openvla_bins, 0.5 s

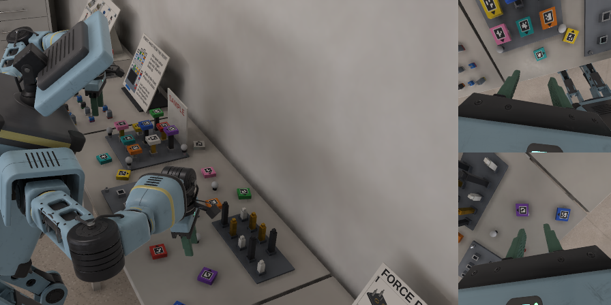R -99 242 1367, 11 83 54, -17 55 -82, 37. L -460 -156 1843, -6 84 54, -3 54 -84, 58. Base. Camera 1114, 6 -83 -55

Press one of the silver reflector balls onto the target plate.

131 153 135 151 124 147 85 128 128 128 128 128 128 135 128 128 128
